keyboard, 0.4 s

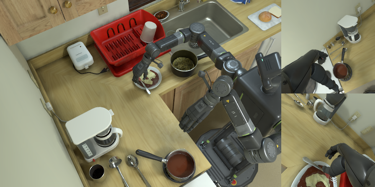R -76 1389 960, 0 100 0, -82 0 -57, 31, tips 15 24 125, 24 70 125, 6 70 125, -10 40 66, -22 39 60. L 166 1064 521, 0 100 0, 86 0 51, 96, tips 15 12 123, 21 -106 124, 4 -106 125, -13 -107 122, -28 -104 102. Camera 1485, -5 85 53, 100 6 0

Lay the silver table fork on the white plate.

R> r30 s38 z53 thumb 0 -22 0 index 0 21 0 middle 0 21 0
